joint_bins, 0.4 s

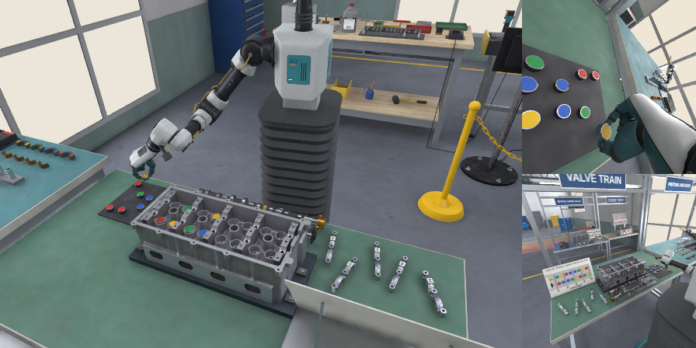R joints 3 39 98 0 -87 49, 389 -542 74, -22 -19 -96, 63 -78 0, 11, tips 15 27 124, 16 64 126, 6 43 68, -10 40 60, -20 39 54. Torso joints 365. Base. Camera 1360 218 853, -79 -23 -57, -27 96 -3

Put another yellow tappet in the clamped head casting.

163 121 155 129 83 94 0 128 128 128 128 128 128 128 128 125 128 129 125 128 128 127 128 128 128 128
